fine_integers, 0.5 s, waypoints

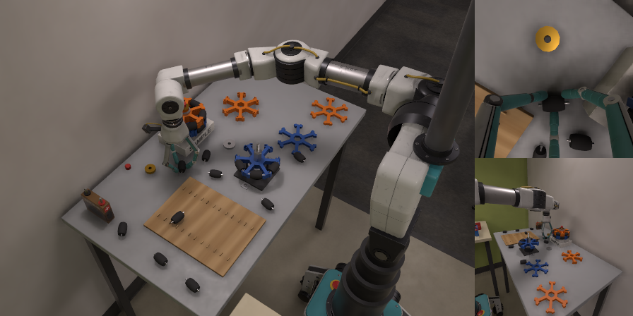R 670 54 817, 0 -1 -100, 2 -100 1, 29, tips 0 -18 199, 19 10 199, -20 12 200. Base. Camera 15 735 1931, 35 -55 -76, -84 -54 0
66973,5407,81718,31360,315,23,2888,0,-1830,19930,1872,1016,19931,-1955,1196,19956,0,0,0

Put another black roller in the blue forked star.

65915,4560,87527,31008,-1478,-811,1388,0,-1380,19825,1305,699,19760,-1153,636,19736,1,0,0
